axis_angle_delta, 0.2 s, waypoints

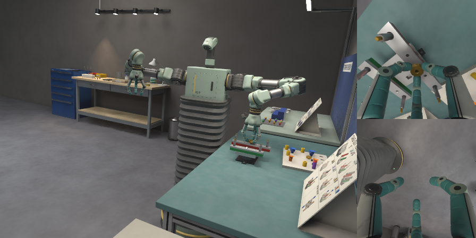R 283 -421 270, 0 0 -100, 1 -100 0, 63, tips 0 -39 147, 34 20 147, -34 20 147. L 352 363 100, 1 0 -100, -97 23 -1, 25, tips 0 21 145, 17 -10 146, -19 -10 146. Base. Camera 1818 453 513, -92 -33 -23, -36 93 7

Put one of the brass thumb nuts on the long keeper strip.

right position: 0.0 0.0 0.0; gripper: 6.2; thumb: 0.0 -0.1 0.0; index: 0.1 0.0 0.0; middle: 0.0 0.0 0.0
left position: 0.0 0.0 0.0; rotation: 0.00 0.00 1.00 30.5; gripper: 3.8; thumb: 0.0 0.7 0.1; index: 0.8 -0.4 0.1; middle: -0.6 -0.4 0.0
base: -0.1 0.0 0.0
